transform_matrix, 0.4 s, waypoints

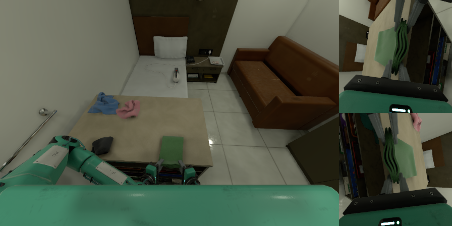R 319 -61 823, 79 33 -51, 55 -3 83, 19. L 326 45 825, 74 -42 -52, -56 4 -83, 19. Base. Head 0 50. Camera 130 0 1505, 64 0 -77, 0 -100 0
right matrix: -0.255 0.552 0.794 0.319 0.945 -0.032 0.325 -0.061 0.205 0.833 -0.513 0.823; gripper: 0.019
left matrix: -0.365 -0.560 0.744 0.326 -0.907 0.036 -0.419 0.045 0.208 -0.828 -0.521 0.825; gripper: 0.019
base: 0.000 0.000 0.000
head: 0.000 0.872

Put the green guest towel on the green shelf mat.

right matrix: -0.255 0.552 0.794 0.317 0.945 -0.032 0.326 -0.061 0.205 0.833 -0.514 0.819; gripper: 0.010
left matrix: -0.366 -0.558 0.745 0.323 -0.907 0.036 -0.419 0.046 0.207 -0.829 -0.520 0.820; gripper: 0.010
